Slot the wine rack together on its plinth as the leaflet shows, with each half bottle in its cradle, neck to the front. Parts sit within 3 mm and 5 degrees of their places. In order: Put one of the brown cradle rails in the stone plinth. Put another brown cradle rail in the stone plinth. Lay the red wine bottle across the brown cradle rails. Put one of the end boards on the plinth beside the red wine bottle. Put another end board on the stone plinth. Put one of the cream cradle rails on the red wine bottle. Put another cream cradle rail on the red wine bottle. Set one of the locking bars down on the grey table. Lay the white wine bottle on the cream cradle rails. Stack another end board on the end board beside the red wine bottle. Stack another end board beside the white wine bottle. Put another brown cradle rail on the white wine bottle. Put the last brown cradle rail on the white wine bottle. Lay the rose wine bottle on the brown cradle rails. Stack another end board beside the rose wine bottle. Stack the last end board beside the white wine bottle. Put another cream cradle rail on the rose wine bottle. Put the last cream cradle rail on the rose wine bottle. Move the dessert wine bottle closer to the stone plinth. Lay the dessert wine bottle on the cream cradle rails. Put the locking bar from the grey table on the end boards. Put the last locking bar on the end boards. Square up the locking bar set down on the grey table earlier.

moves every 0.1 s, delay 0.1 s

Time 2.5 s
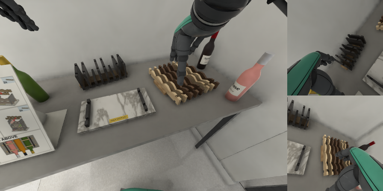C547 R524537312500600500509500600096t515488623i521606624m504606625r487607622l472604602e596528275 L419514324500600501492501400096t515512623i521394624m504394625r487393622l472396602e384535264 E504530

hold
R500497499 L500497499
R500492499e502488496 L500492498e501493498
R500485499501500500500e504477491 L500485498501500500500e501486496
R500478498e504469488 L500478497e501479494
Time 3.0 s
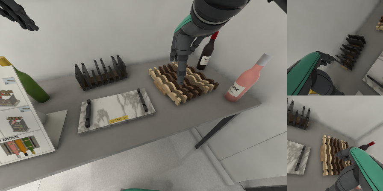C546 R524536313500600500509500600096t515488623i521606624m504606625r487607622l472604602e596528275 L419514324501600501492501400096t515512623i521394624m504394625r487393622l472396602e384536264 E504530

R500475497e503469488 L500475497e503477496
R500471499e501466488 L500472499e504473498
R501474500e501468489 L500474500e504474497
R501477500e501472490 L500477500e502477496
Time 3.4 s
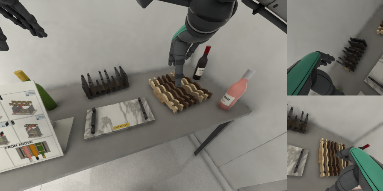C543 R524537318500600501509499600096t515488623i521606624m504606625r487607622l472604602e598527276 L419515329501600502492502400096t515512623i521394624m504394625r487393622l472396602e386538269 E504530

R500481500e501476491 L500480500e502479495
R500480500e501475491 L500480500e502479495
R500479500e501474491 L500479500e502478495
R500480500e500476492 L500480500e502479495
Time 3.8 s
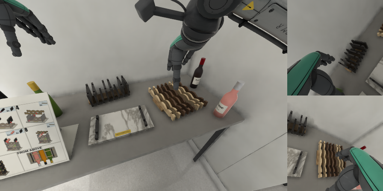C540 R525540323500600500509500600096t515488623i521606624m504606625r487607622l472604602e598526276 L420517334501600501492502400096t515512623i521394624m504394625r487393622l472396602e387539272 E504530

R500480500e500476492 L501480500e502478495
R501478500e500474492 L501478501e502477496
R501479500e500476493 L500479501e502478497
R500481500e500478494 L500481500e502481497
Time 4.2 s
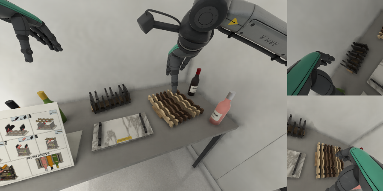C538 R526542327500600500509500600096t515488623i521606624m504606625r487607622l472604602e599527278 L420519339501600501492501400096t515512623i521394624m504394625r487393622l472396602e389541275 E504530

R500483501e500479494 L500483500e502482497
R500482501e500479494 L500482501e502482497
R500481500e500479494 L500482501e503481498
R500480500e499477494 L500480500e503480498
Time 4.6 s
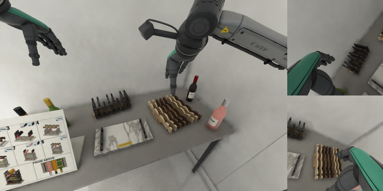C536 R526544331500600500509500600096t515488623i521606624m504606625r487607622l472604602e599527279 L421521343501600501492501400096t515512623i521394624m504394625r487393622l472396602e390542278 E504530

R500481501e500476494 L500481500e503480497
R500485501e500477494 L500484501e501481496
R500489500e501483495 L500490501e501486496
R501496500e501491497 L500496501499500500500
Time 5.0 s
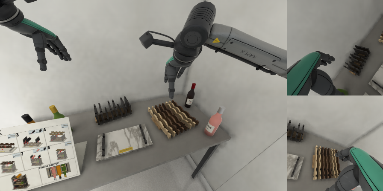C534 R526547335500600500509500600096t515488623i521606624m504606625r487607622l472604602e599527280 L421524347501600501492501400096t515512623i521394624m504394625r487393622l472396602e391544280 E504530

hold
R500501501499500500500
hold
hold
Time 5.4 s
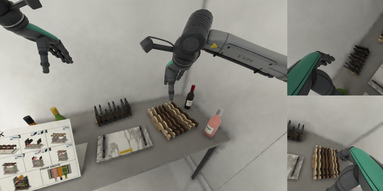C534 R526548335500600499509500600096t515488623i521606624m504606625r487607622l472604602e599527279 L421525348501600500492501400096t515512623i521394624m504394625r487393622l472396602e391544280 E504530

E501500
E514507
E541520
E570535
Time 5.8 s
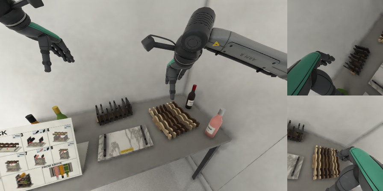C534 R529548335500600500512500599096t515488623i521606624m504606625r487607622l472604602e600526277 L424525350501600501489501401096t515512623i521394624m504394625r487393622l472396602e393544283 E505531

E587543
E581540
R500499499 E555528
hold
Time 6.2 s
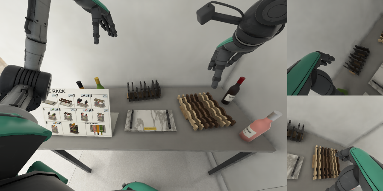C543 R563544322500600499543500590096t515488623i521606624m504606625r487607622l472604602e612523244 L468521369501600500458501409096t515512623i521394624m504394625r487393622l472396602e417540316 E524540

hold
hold
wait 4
Rr500499500
Ri501500500m501500500r500480501l501492504
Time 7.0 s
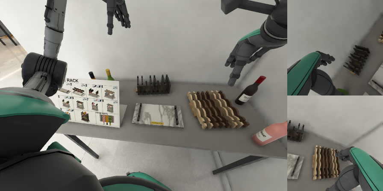C545 R568543318500600499549500587096t515488623i521606624m504606625r487607622l472604602e612522237 L477521372501600500452501412096t515512623i521394624m504394625r487393622l472396602e423540322 E528542

Ri502500500m502500500r501448487l503463506
Ri502500500r502439457l507440486
Rr502461448l506449460
Rr502489463l506477456
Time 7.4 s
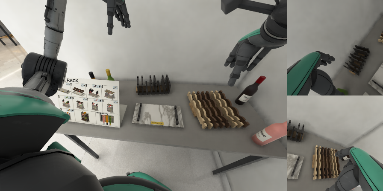C545 R568543318500600499549500587096t515488623i523605624m506606625r489543592l475549598e612522237 L477521372501600500452501412096t515512623i521394624m504394625r487393622l472396602e423540322 E528542

Rr501499489l501497473
Rr500500498l500500492
Rr500500498l500500498
Rr500501497l500500498 B500499505
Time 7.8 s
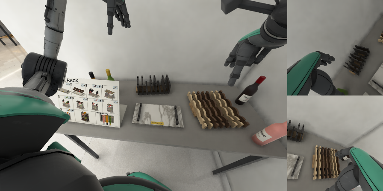C545 R568543318500600499549500587096t515488623i523606624m506606625r490540569l479539562e612522237 L477521372501600500452501412096t515512623i521394624m504394625r487393622l472396602e423540322 E528542

Rr500500498 B501498513
Rr500500499 B503496522
B504494531
B504492541
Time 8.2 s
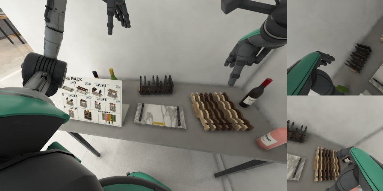C545 R568543318500600500549500587096t515488623i523606624m506606625r490540566l479539560e613522236 L477520372501600500452501412096t515512623i521394624m504394625r487393622l472396602e424540323 E528542

L501500500 B505490550
B507489557
B507488564
B508487570
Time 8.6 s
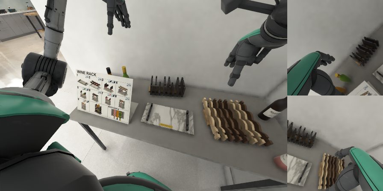C545 R568543318500600500549500587096t515488623i523606624m506606625r490540566l479539560e612522235 L477521372501600500452501412096t515512623i521394624m504394625r487393622l472396602e425540324 E528542

B509486575
B509485579
B509485582
B510484584
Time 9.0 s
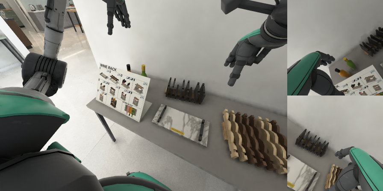C545 R568543318500600499549501587096t515488623i523606624m506606625r490540566l479539560e612522234 L477521372501600500452501412096t515512623i521394624m504394625r487393622l472396602e425540324 E528542

B510484585
B510484585
B510485583
B509485580
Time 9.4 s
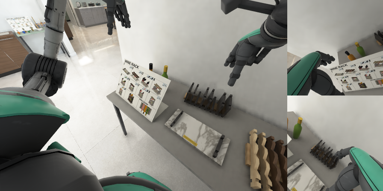C545 R568543318500600499549500587096t515488623i523606624m506606625r490540566l479539560e612522234 L477521372501600500452501412096t515512623i521394624m504394625r487393622l472396602e425540324 E528542

B509486577
B508487572
B508488566
B507489559
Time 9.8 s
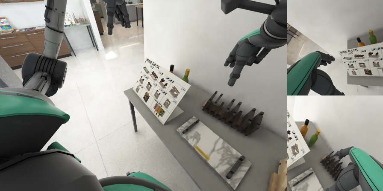C545 R568543318500600499549500587096t515488623i523606624m506606625r490540566l479539560e612522235 L477521372501600500452501412096t515512623i521394624m504394625r487393622l472396602e425540324 E528542

B506490552
B504492544
B504493536
B503495526
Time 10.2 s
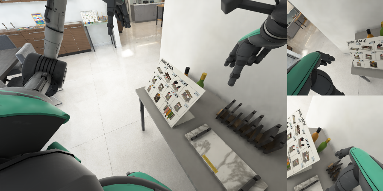C545 R568543318500600499549501587096t515488623i523606624m506606625r490540566l479539560e612522236 L477521372501600500452501412096t515512623i521394624m504394625r487393622l472396602e424540323 E528542

B502497516
B500499507
hold
hold
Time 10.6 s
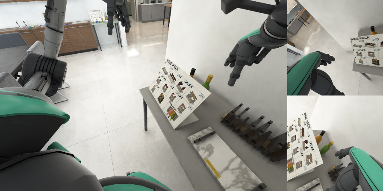C545 R568543318500600499549501587096t515488623i523606624m506606625r490540566l479539560e612522237 L477521372501600500452501412096t515512623i521394624m504394625r487393622l472396602e423540322 E528542

hold
hold
hold
E493501
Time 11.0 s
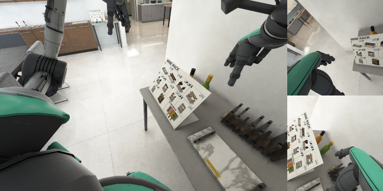C545 R568543318500600499549500587096t515488623i523606624m506606625r490540566l479539560e612522237 L477521372501600500452501412096t515512623i521394624m504394625r487393622l472396602e423540322 E528542

E471504
E438509
E403514
E376518
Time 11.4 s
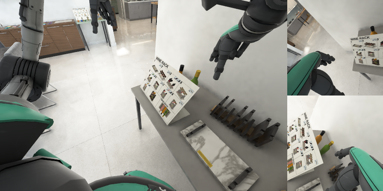C547 R555543327500600500536500593096t515488623i523606624m506606625r490540566l479539560e610522254 L457520367501600500465501406096t515512623i521394624m504394625r487393622l472396602e411539311 E520543

E362520
E363520
E379517
E408513
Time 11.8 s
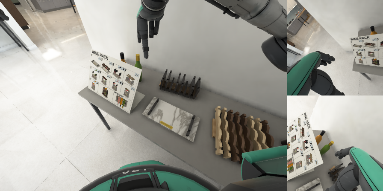C551 R494541342500600500481500598096t515488623i523606624m506606625r490540566l479539560e580520309 L390518324500600501520501402096t515512623i521394624m504394625r487393622l472396602e381537252 E488548

E445508
hold
hold
hold
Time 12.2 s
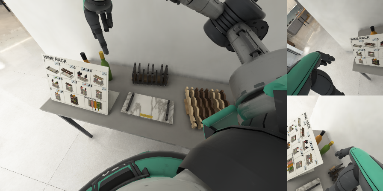C553 R466541338501600500457500590096t515488623i523606624m506606625r490540566l479539560e558519327 L370518295500600501544501410096t515512623i521394624m504394625r487393622l472396602e379537222 E473550

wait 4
R500501499499500500500
R500503497497500500500
R500505495495500501500
R500508492492500502500
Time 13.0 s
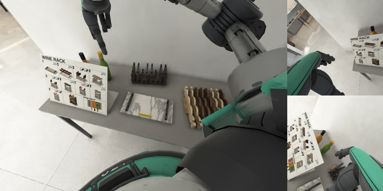C553 R466541337501600498456502590096t515488623i523606624m506606625r490540566l479539560e557520328 L369518294500600501544501410096t515512623i521394624m504394625r487393622l472396602e379537221 E473550

R501511489489500502500
R501513485486501502500
R501514482483501502500
R501514479480501503500
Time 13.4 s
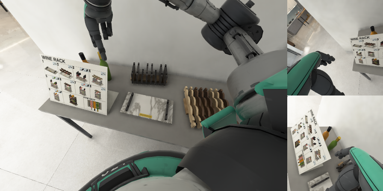C553 R466545332498599483457514589096t515488623i523606624m506606625r490540566l479539560e558523328 L369518294500600501544501410096t515512623i521394624m504394625r487393622l472396602e379537221 E473550

R502514477478501503500
R503512474475502503500
R504510471472503503500
R505507469470503503500
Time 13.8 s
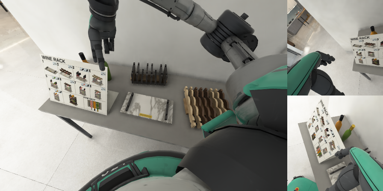C553 R466551321493588454457539582096t515488623i523606624m506606625r490540566l479539560e560529328 L369518294500600501544501410096t515512623i521394624m504394625r487393622l472396602e379537221 E473550

R506503468468504503500
R506498468465504503500e509526495
R508492470463505502500e510527494
R509486472461505501500
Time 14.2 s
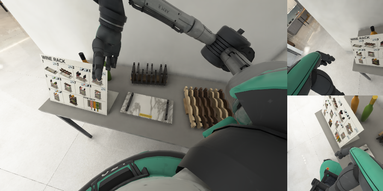C553 R468551307486559420459570559096t515488623i523606624m506606625r490540566l479539560e565538326 L369518294500600501544501410096t515512623i521394624m504394625r487393622l472396602e379537221 E473550

R509479475459505501500
R509472480457505502500
R509465487456505503500
R508458495455505505500
